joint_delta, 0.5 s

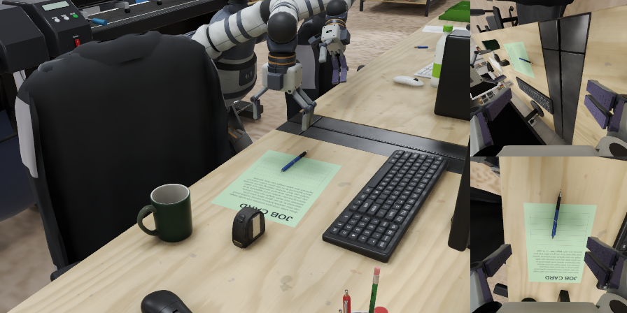R joints 137 -18 -78 83 64 -91 22, 443 -381 126, -1 0 -100, 99 11 -1, 120. L joints 136 43 77 122 -82 -38 82, 402 -16 142, 27 -69 -67, 11 72 -69, 120. Torso joints 390. Camera 982 -1301 594, -53 71 -46, 81 58 -4

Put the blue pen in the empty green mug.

R472510508486522521580500 L498501498501494505503500
